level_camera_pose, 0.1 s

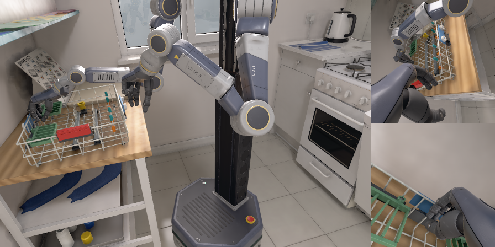R -616 411 815, -35 93 -10, -89 -36 -26, 7, tips 15 38 125, 21 56 126, 4 62 128, -12 56 122, -28 58 110. L -165 304 661, -20 97 -17, 67 0 -74, 47, tips 15 -16 125, 24 -77 125, 6 -77 125, -10 -40 66, -21 -39 60. Base. Camera 1328, -3 50 87, 100 6 0
R346603454465593490411464474007t500500500i500500500m500500500r500500500l500500500 L459576415480597483567500426047t500500500i500500500m500500500r500500500l500500500 B500500500

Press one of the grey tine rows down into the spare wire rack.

R347603454466593490410464474011t500500499m499508502 L458576415481597483567500426047t501500500i500499500
